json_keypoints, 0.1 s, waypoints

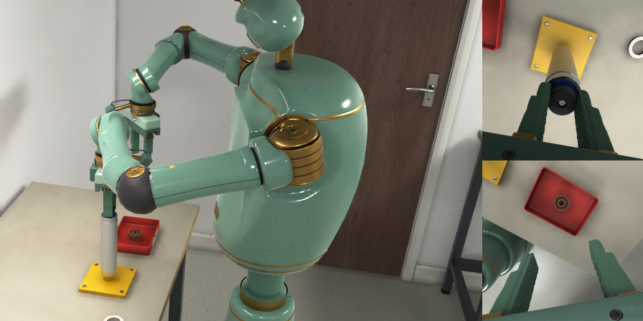R 328 -242 273, 0 0 -100, 50 -87 0, 54. L 402 -36 222, -1 0 -100, 18 98 0, 26. Base. Camera 350 1385 1056, -16 -89 -43, -99 13 9
{"right": {"points": [327.9, -241.9, 392.5, 309.3, -209.7, 272.5, 346.3, -273.9, 272.5]}, "left": {"points": [402.5, -35.6, 341.6, 405.8, -13.0, 221.6, 397.6, -58.1, 221.6]}, "base": [0.0, 0.0, 0.000]}

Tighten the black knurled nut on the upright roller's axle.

{"right": {"points": [329.1, -241.8, 392.0, 310.3, -209.5, 272.1, 347.2, -273.8, 271.9]}, "left": {"points": [403.6, -36.4, 342.2, 410.2, -28.9, 222.2, 397.2, -44.4, 222.2]}, "base": [-0.3, 0.2, 0.000]}
